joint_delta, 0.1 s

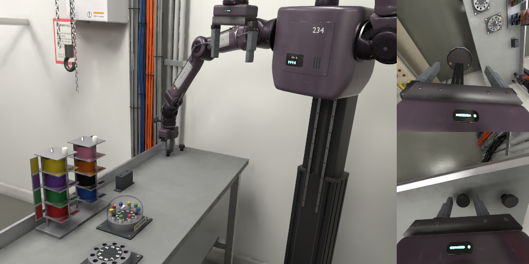R joints 6 79 -85 52 -12 27 -24, 119 -704 828, 0 0 -100, -95 -31 0, 50. L joints 159 -4 -136 95 -28 65 -163, 443 -31 1363, 0 0 -100, 0 -100 0, 110. Torso joints 919. Base. Camera 1109 580 1424, -65 -70 -29, -74 67 6

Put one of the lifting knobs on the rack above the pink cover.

R497502501502505499502467
